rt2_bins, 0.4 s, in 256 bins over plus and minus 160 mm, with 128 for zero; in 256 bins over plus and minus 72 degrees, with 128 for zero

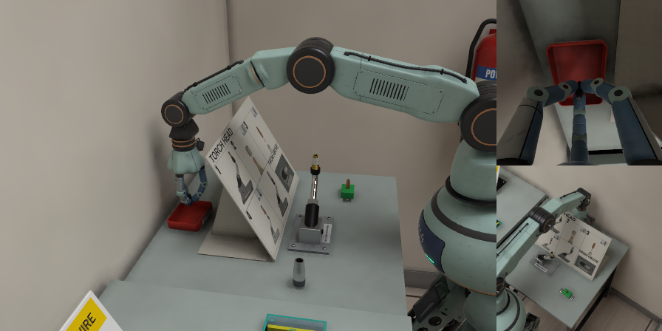R 636 -200 65, 0 0 -100, -64 76 0, 6, tips 0 -11 147, 10 5 147, -9 6 146. Base. Camera 466 945 722, 1 -90 -44, -100 1 -4

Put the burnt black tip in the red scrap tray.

0 128 129 112 128 128 128 255 128 128 128 128 128 128 127 127 128 128 128 128
